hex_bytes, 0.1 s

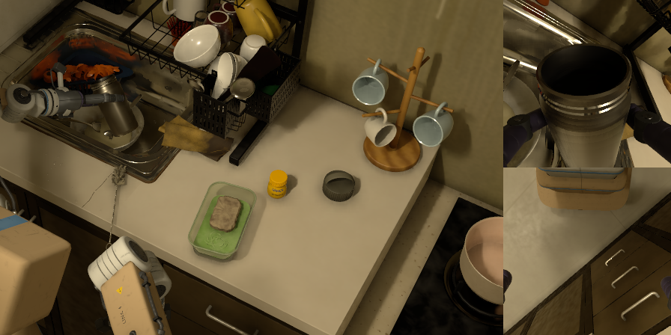R -90 1372 739, 0 100 0, -28 0 96, 126, tips 0 -74 146, 0 74 147. L -233 1393 1389, 76 41 51, 63 -64 -44, 59, tips 0 38 146, 0 -38 146. Camera 2340, 5 76 65, 100 -7 0

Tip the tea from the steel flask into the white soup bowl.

8008008008008008000008008008008008008008008037F8800800800A6D800800800800800800
